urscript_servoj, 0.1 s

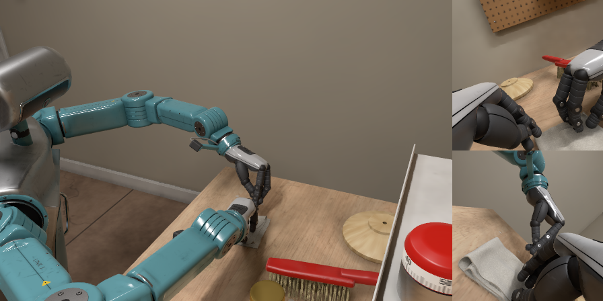R joints 135 72 -120 114 -65 23 158, 576 -227 23, 27 30 -91, 61 68 41, 11, tips 15 33 124, 21 60 125, 4 60 125. L joints 110 6 -85 71 86 -40 35, 627 -160 48, -9 -46 -88, -77 60 -23, 0, tips 13 -58 119, 21 -49 125, 5 -40 120. Torso joints 134. Camera 330 -939 642, 25 84 -48, 95 -31 -5
servoj([2.3519, 1.2574, -2.0961, 1.9876, -1.1355, 0.4087, 2.7595]) # right
rq_move(225) # right
set_thumb([0.015, 0.033, 0.124]) # right
set_index([0.021, 0.060, 0.125]) # right
set_middle([0.004, 0.060, 0.125]) # right
servoj([1.9114, 0.0968, -1.4783, 1.2319, 1.4923, -0.7044, 0.6093]) # left
rq_move(255) # left
set_thumb([0.013, -0.058, 0.119]) # left
set_index([0.021, -0.049, 0.125]) # left
set_middle([0.005, -0.040, 0.120]) # left
set_torso([0.134])

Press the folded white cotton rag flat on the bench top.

servoj([2.3469, 1.2559, -2.0971, 1.9862, -1.1346, 0.4046, 2.7557]) # right
rq_move(216) # right
set_thumb([0.014, 0.030, 0.125]) # right
servoj([1.9404, 0.1584, -1.5083, 1.3776, 1.3756, -0.6866, 0.7574]) # left
set_thumb([0.015, -0.046, 0.124]) # left
set_middle([0.004, -0.049, 0.125]) # left
